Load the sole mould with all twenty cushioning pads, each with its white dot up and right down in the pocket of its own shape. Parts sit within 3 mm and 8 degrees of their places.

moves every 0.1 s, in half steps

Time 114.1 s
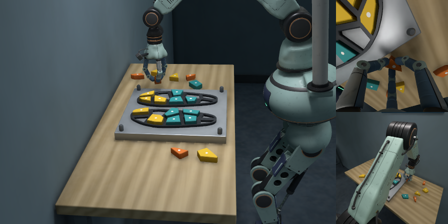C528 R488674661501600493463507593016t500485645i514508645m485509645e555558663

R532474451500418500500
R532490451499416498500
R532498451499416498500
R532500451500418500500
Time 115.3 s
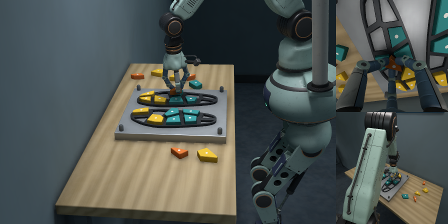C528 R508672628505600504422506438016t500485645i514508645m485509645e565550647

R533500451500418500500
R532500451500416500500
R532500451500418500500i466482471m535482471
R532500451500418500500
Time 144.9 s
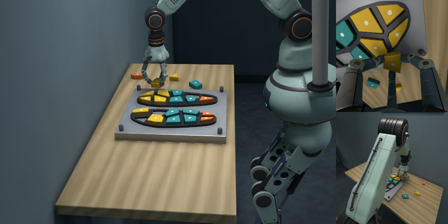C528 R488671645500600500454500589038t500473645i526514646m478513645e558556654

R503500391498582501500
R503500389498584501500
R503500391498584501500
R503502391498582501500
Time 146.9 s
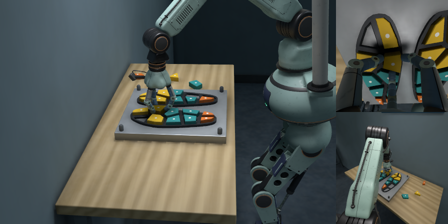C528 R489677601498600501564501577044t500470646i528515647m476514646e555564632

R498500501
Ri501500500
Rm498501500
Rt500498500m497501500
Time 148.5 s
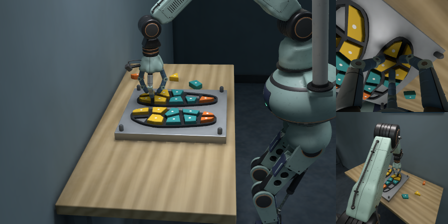C528 R483673627498600499509501600036t500474646i523513646m478513646e554561647

R471500615502420499500t500497502i503501502m496502502
R472500617500420500500t500493503
R473500614500422500500i505503502
R473500614502420499500
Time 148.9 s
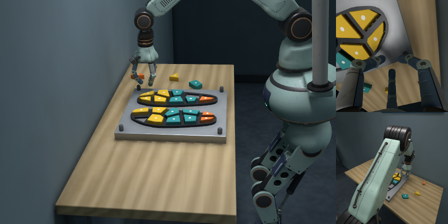C528 R478673653499600499452501588034t500475647i521512646m479512647e551563658

R471500615502420499500
R472502617502420499500
R471508615502422499500
R473514612502422499500
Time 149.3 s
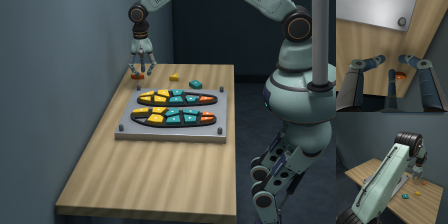C528 R471674681500600499408500539036t500474647i522513646m478513647e547569670

R476526603502428501500
R478534588502440501500
R485534561502456499500
R490526538500472500500
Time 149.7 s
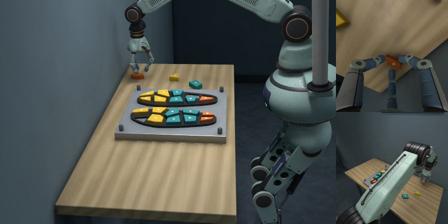C528 R467679699500600500400500499036t500474647i522513646m477513647e543580679

R497514518501488502500
hold
hold
hold
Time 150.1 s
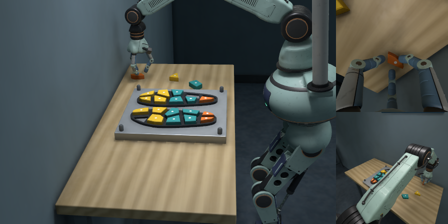C528 R467682702500600500401500490036t500474647i522513646m477513647e542581680

R498506499
R498514499
R500518500
R500516500t500505500i496498500m505497500
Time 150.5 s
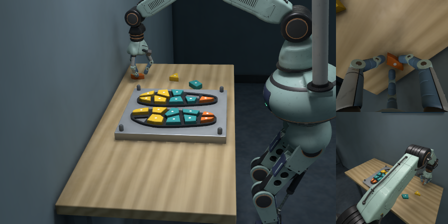C528 R466684702500600500400500490036t500474647i522513646m477513647e541582680

R500510500
R500506500t500505500i496498500m505497500
Rt500505500i496498500m504498500
Rt500505498i494496498m507496497
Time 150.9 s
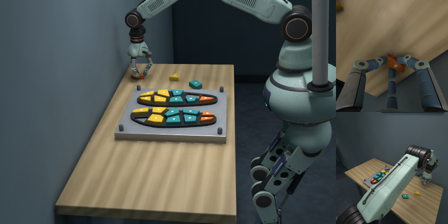C528 R466686702500600500400500490026t500479647i519511647m482510647e541583681

Rt500516492i479488488m521488487
Rt500525484i469482476m532482475
R501498498500498500500t500523487i470483478m530484478
R508488491500490500500t500523486i469482476m531484477
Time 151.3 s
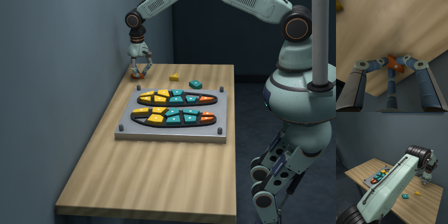C528 R467686702500600500401500490019t500483645i517510646m485508645e541583680

R518472482500480500500t500525485i466481473m533483474
R534456465500462500500t500525484i466480472m534483473
R549450448499446498500
R564456435499432498500
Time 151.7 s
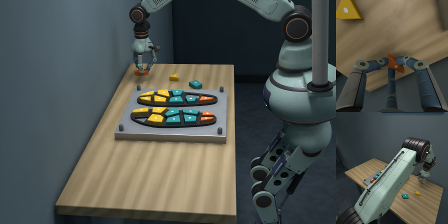C528 R473678695499600500407500464019t500484644i517510645m485507645e547571676

R572468427499420498500t500525485
R576484426499418498500
R576494424499418498500
R576498424498418499500
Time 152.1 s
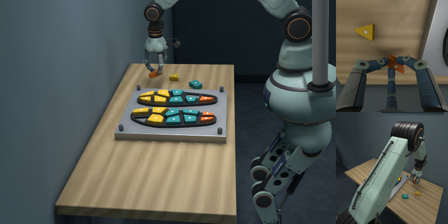C528 R489673679499600500444500417019t500484644i517510645m485507645e557557668

R576500424498416499500i466480471m535484473
R576500424499416498500
R576500424499416498500
R576500424499416498500
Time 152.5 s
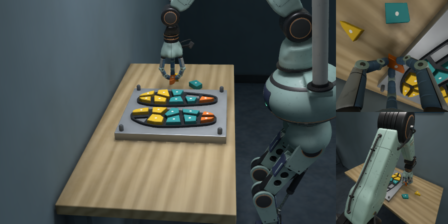C528 R503673664500600500495500400019t500484644i517510645m485508645e566548661

R576500424500418500500
R574500424500418500500
R576500426499418498500
R574500426499420498500t500524485m535485473
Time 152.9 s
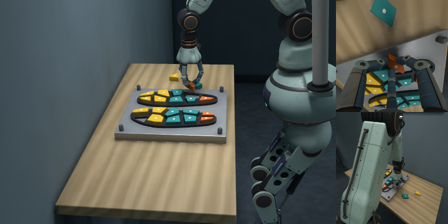C528 R519673647499600501555501417019t500484644i517510645m485508645e575542654

R567500430498424499500
R555502444498438499500
R542504458499454498500
R524508476499474498500
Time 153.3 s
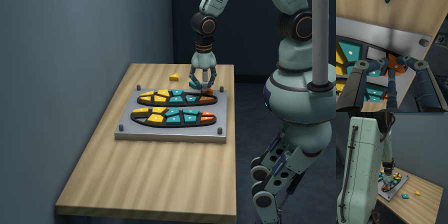C528 R533674632500600500591501458019t500484644i517510645m485508645e580539650

R511508488499488498500
hold
R500502500t500524486i465480471m536486473
hold
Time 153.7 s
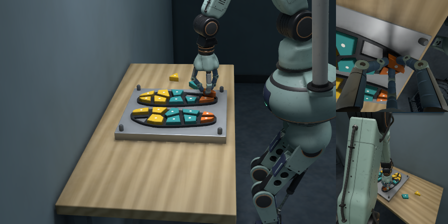C528 R535675631500600500593500463019t500484644i517510645m485508645e580540649

hold
R498506501499498498500t500522487i467481473m534487475
R498510501499496498500t500516492i474485483m525489485
R498510501t500506498i490495496m510497496
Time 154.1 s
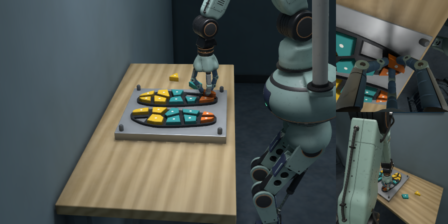C528 R535676631501600500593499464019t500484644i517510645m485508645e579541649

R500508500t500499500i501500500m499500500
Rt500497500i502501500m498502500
Rt500497499i502501499m497502499
hold
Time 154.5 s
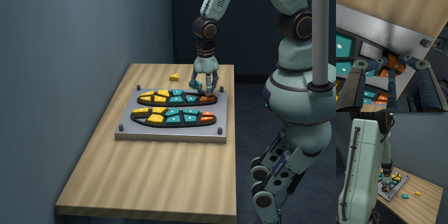C528 R535677631501600500593499464026t500480645i520511646m482510646e578541649

Rm499501500
Rt500499500i501501500m498501500
Rt500498501i501501501m498501501
Rt500497502m498501501
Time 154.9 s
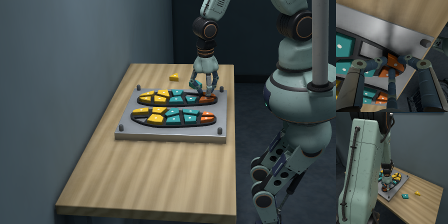C528 R535677631501600500593499464029t500479645i521512646m481511645e578541649

Rt500498501m498501501
R500492500
R501484502m498502501
R498480513501506502500t500499500
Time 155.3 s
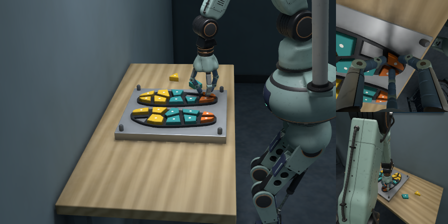C528 R535676631501600500593499464032t500477646i521512646m479512646e579540649

R494484531500514500500t500493501i506503500m494504500
R489492562500528500500t500490501i508505500m492504500
R482498589500540500500m493504500
R479506613500550500500t500495500
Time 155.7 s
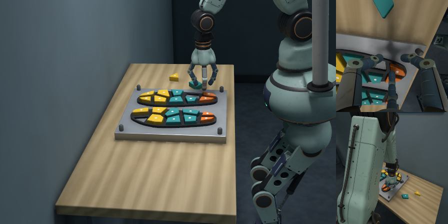C528 R533673641501600500587499450046t500469646i527515646m473515646e581539655

R476514624502556501500
R477526619502554501500
R478534602502548501500
R484534573502534499500
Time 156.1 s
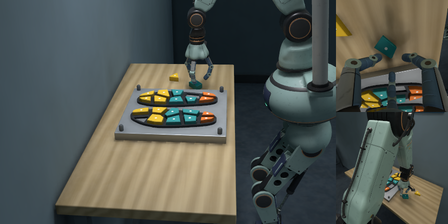C528 R528678668500600499558499418052t500466646i529517646m471517646e575542664

R492526544502522499500
R495514520
hold
hold
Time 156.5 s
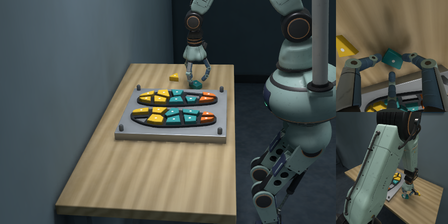C528 R527682674500600500550500413052t500466646i529517646m471517646e572544667

hold
R502508501
R502516501501502502500
R502518501
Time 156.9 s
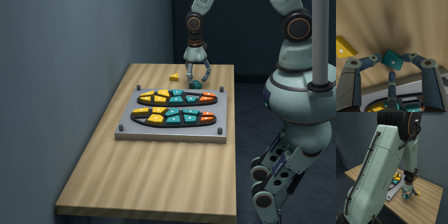C528 R527683674500600500550500413052t500466646i529517646m471517646e571545667

R500516500t500504500i496498500m504498500
R500512500
Rt500504500i496498500m504498500
R500502500t500504500i496497500m504498500
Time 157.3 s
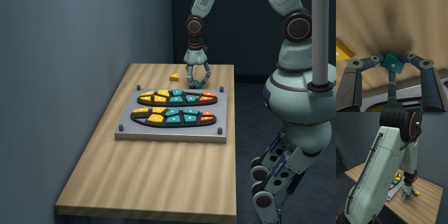C528 R527686674499600500549501413044t500470646i526515646m474515646e569546667

Rt500504500m504498500
Rt500510496i487492494m513492494
Rt500522490i473485484m527484484
R499498498500498500500t500528485i464480476m535480476
R499486488500492500500i464483476m536483476
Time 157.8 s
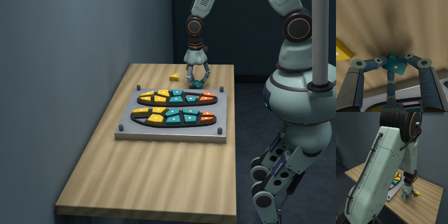C528 R527686674499600500549501413032t500479643i523510645m476510645e569546667

R495472470500484500500t500518491i465487478m536485477
R491458442500468500500t500515493i465491480m535486479
R488450416500454500500t500514493i466493481m533486480
R486456396500442500500t500513493i466494482m532487481
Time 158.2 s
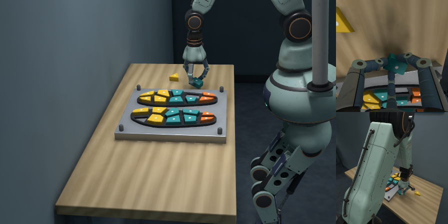C528 R525677663499600501567501426030t500482643i523507644m477511645e574542661

R485470384499436498500t500511495i468496484m530488483
R484488390499438498500t500510495i468497484m530488484
R484502405498446501500t500509496i469497485m529489484
R489510433498462501500t500508497i470498486m529489485
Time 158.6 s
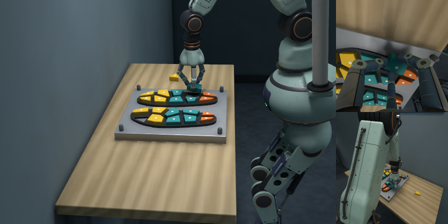C528 R521674640499600501593501463029t500482642i522509644m476511645e574543652

R494510458498478501500t500506497m528490485
R499506482498490499500t500505498i472498487m528491486
Rt500503498i473499488m527492487
Rt500502499i474500489m527493488
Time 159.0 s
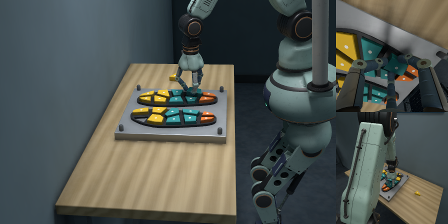C528 R521675634500600500596500473030t500481643i522510645m475511645e573544650

Rm527494488
Rt500502500i481496492m521495492
R494496502499496496500t500501500i493500498m508498498
R490490503496490493500i499499500m501500500
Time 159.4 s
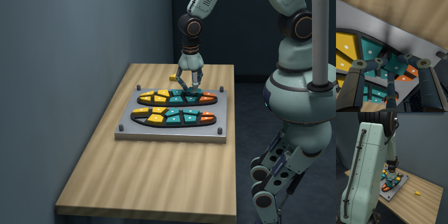C528 R520675634501600499596499474032t500480644i522509645m474511646e572544650

R488494503495490491500t500501499i499500500
R489504505495490491500m502499499
R493510504
R498512501
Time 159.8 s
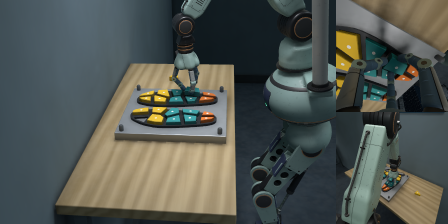C528 R518675635506600497598493480033t500481643i524510645m473512646e569546651

R502510499i497499499m503499499
R502510499t500495500i502502499m498502499
Rt500494500i502503499
R500502500501500502500i503503499m498502499
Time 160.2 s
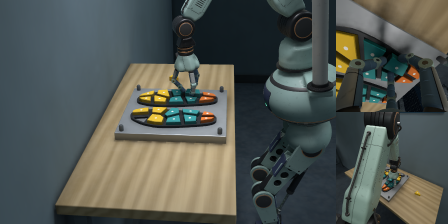C528 R519677635506600496598493480038t500477643i525511645m472513645e568547651

Rt500499500i502502500m499501500
R499500498501500502500t500498501m500500501
R499500498501500502500t500495502i502502501m500502501
R500500500t500494503i502503502
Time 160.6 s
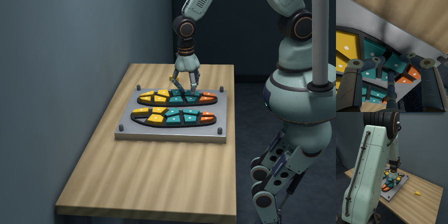C528 R518677635505600497598495480042t500475643i527513645m471514646e569547650

Rt500493503
Rt500493503
R498500501t500492502
R497492503500502500500t500491503
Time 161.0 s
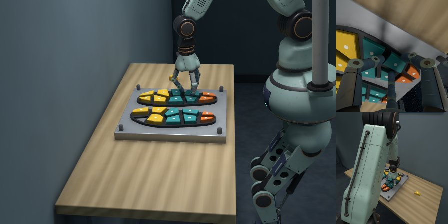C528 R519677635505600497598495480045t500473645i529516646m471515646e569546650

R495484506500506500500t500491503
R494482516500520500500t500492502
R493486527500536500500t500502501i496498500m504499501
R491492540500554500500t500506499
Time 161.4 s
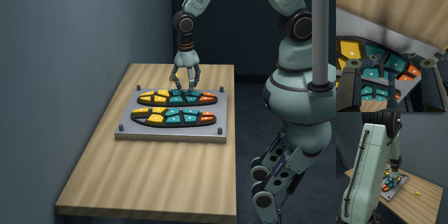C528 R518673638504600496594495466050t500465647i528515646m472515646e571545652

R488496551502568501500t500507499i496498500m504499500
R486498558502576501500t500506499i495498499m505498499
R486500560502580499500t500514495i484491493m516491493
R487500562502580499500t500506498i493496498m507496498
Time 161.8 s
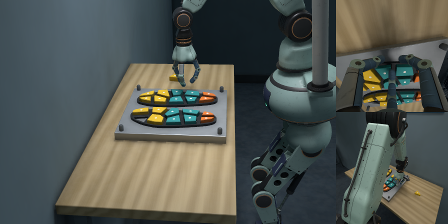C528 R515673650501600496562496422030t500476645i519511645m480512645e571544657

R485500561502580501500t500497501i504502502m497502502
R485500561502580501500
R486500560502578499500
R486500560502580499500
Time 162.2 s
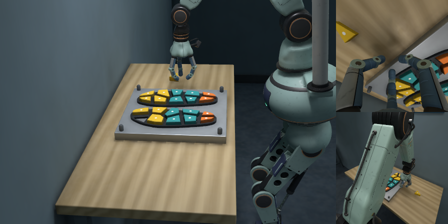C528 R512673662499600496514496401035t500474646i522512646m478513646e571545663

R486502558502580499500
R486502558504578499500m499500500
R485500561504580499500
R486500560501580498500
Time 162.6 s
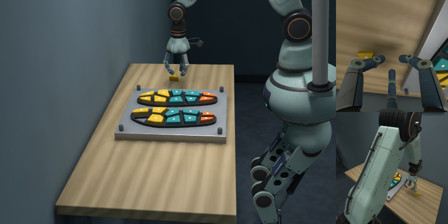C528 R509673677498600499449498414037t500473646i523513646m477513647e569546667

R486500560501580498500
R486508558502578499500
R485516556502574499500
R488526545502560499500
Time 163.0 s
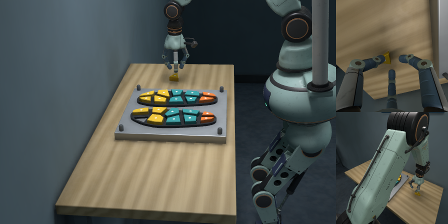C528 R506675689499600500410499456037t500473646i523513647m477513647e566550673

R491536534502546499500
R495534518500526500500
R498524509500512500500
R501512502
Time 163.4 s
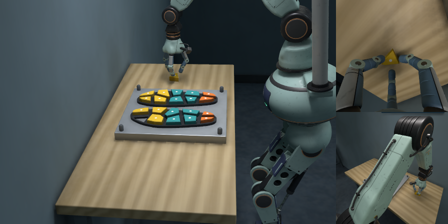C528 R505681694500600500403500477037t500473646i523513647m477513647e561554676

R500504500
hold
hold
R501508502
R502516501
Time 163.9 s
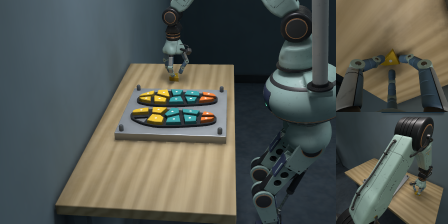C528 R505682695500600500403500478037t500473646i523513647m477513647e561555676

R502518499
R500516500t500504500i496498500m505498500
R500512500
R500506500t500505500i496498500m505497500
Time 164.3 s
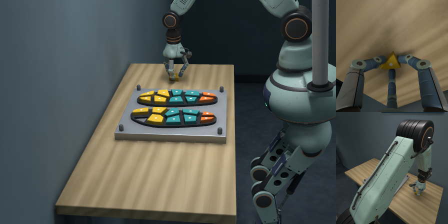C528 R505686695500600500403500478033t500475646i522512647m479512647e559556677

Rt500504500i496498500m504497500
Rt500501500i499499500m501499500
Rt500511495i485491492m515491492
Rt500522488i472484481m528484480
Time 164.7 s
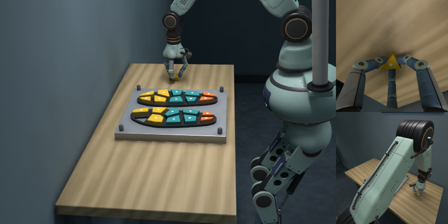C528 R505686695500600500403500478024t500479646i518510646m483510646e559556677

R499498498500498500500t500527483i467481474m534481473
R497488488500494500500t500528483i467481474m534480473
R492474471500488500500i466481474
R484456444500476500500m533479473
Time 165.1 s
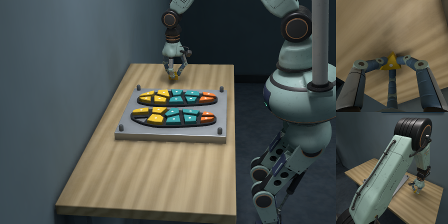C528 R505683692500600500404500473023t500481645i517510645m484511645e560555675

R476444419500466500500
R473448400499456498500
R469458388499450498500
R465476381498448501500
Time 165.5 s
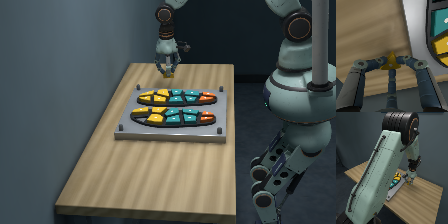C528 R499673671500600501417500445023t500481645i517510645m484510645e563551665

R464490379498448501500
R467500380500448500500
R467500380498448501500
R467500380498448501500
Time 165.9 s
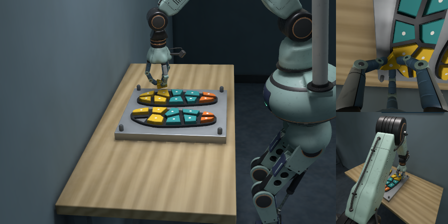C528 R490671642500600500448500414023t500481645i517510645m484510645e559555654

R468500382498448501500
R467500380498448501500
R464502379498448501500
R465502381500448500500
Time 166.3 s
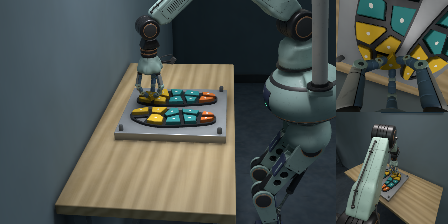C528 R482671616500600500485500401023t500481645i517510645m484510645e554562641

R468500384500450500500
R470500392498454501500
R475502407498460501500
R481510435498472501500m533478473
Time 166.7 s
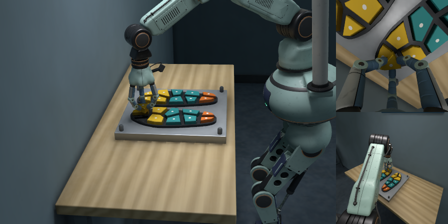C528 R476672594501600501518500402023t500481645i517510645m484510645e549574629

R489516462498484501500
R495518483498492501500
R499516496
hold
